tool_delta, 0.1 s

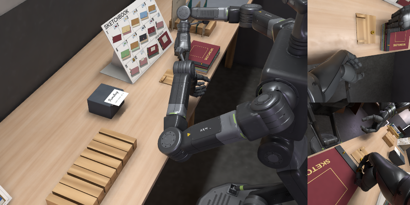R 152 976 1420, 1 100 0, -8 1 -100, 3, tips 17 33 106, 19 59 107, 7 43 69, -10 40 61, -21 40 55. L 216 927 1185, 83 38 41, 51 -82 -25, 18, tips 15 -30 125, 21 -64 126, 4 -63 126, -12 -64 122, -27 -66 109. Base. Camera 1016, 0 66 75, 100 0 0

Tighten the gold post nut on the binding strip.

R501499499499499560497t501509496i501492496m500500498r500500498l500499499 L500500501500500500499t500500500i500500500m500499500r500499500l500500500 B500500500
